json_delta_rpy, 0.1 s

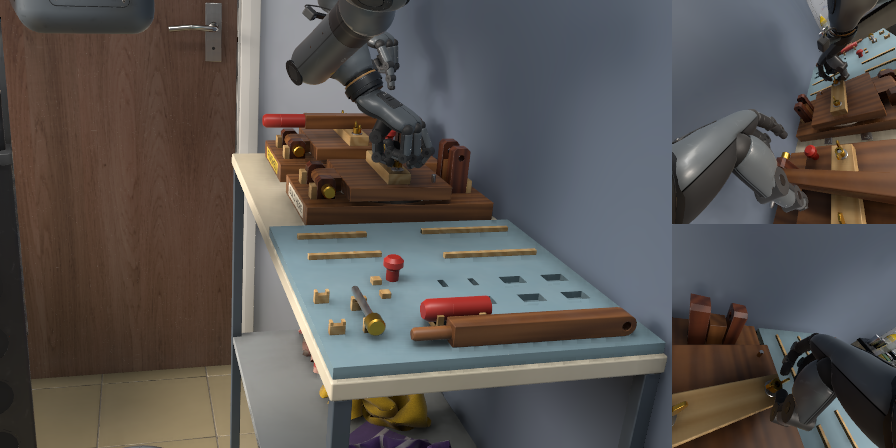R 544 -80 894, 6 -1 -100, 56 -83 5, 11, tips 18 26 108, 25 62 109, 6 44 75, -13 40 66. L 652 234 979, 8 -19 -98, -38 90 -21, 56, tips 17 3 124, 28 -95 125, 6 -44 75, -13 -41 66. Base. Camera -92 -1167 1246, 41 85 -34, 91 -41 6

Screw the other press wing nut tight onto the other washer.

{"right": {"position": {"x": 1.6, "y": 0.0, "z": 4.0}, "rotation": {"roll": -0.4, "pitch": 1.0, "yaw": 9.5}, "grip": 0.10, "thumb": {"thumb_x": -0.7, "thumb_y": 1.0, "thumb_z": 0.0}}}
